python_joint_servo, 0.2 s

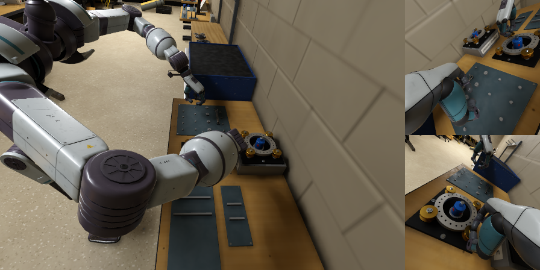R joints 106 42 -107 91 115 -43 -53, 704 -96 849, -1 -2 -100, 6 100 -2, 0, tips 25 44 133, 27 71 135, 9 56 80. L joints 98 75 -96 123 54 -43 37, 603 293 904, 0 0 -100, -91 42 0, 9, tips 24 -37 133, 27 -79 135, 8 -54 93. Torso joints 482. Base. Camera 548 -707 1554, 9 74 -66, 100 -5 8
right.servo_j([1.857, 0.730, -1.867, 1.590, 2.008, -0.750, -0.923])
right.gripper.move(0.000)
right.move_thumb(0.025, 0.044, 0.133)
right.move_index(0.027, 0.071, 0.135)
right.move_middle(0.009, 0.056, 0.080)
left.servo_j([1.711, 1.317, -1.671, 2.155, 0.940, -0.755, 0.640])
left.gripper.move(0.009)
left.move_thumb(0.024, -0.037, 0.133)
left.move_index(0.027, -0.079, 0.135)
left.move_middle(0.008, -0.054, 0.093)
torso.move(0.482)
base.move(0.000, 0.000, 0.000)

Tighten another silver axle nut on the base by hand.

right.servo_j([1.928, 0.757, -1.983, 1.687, 1.816, -0.547, -0.510])
right.move_thumb(0.025, 0.052, 0.130)
right.move_index(0.028, 0.065, 0.132)
left.servo_j([1.712, 1.317, -1.671, 2.153, 0.942, -0.756, 0.638])
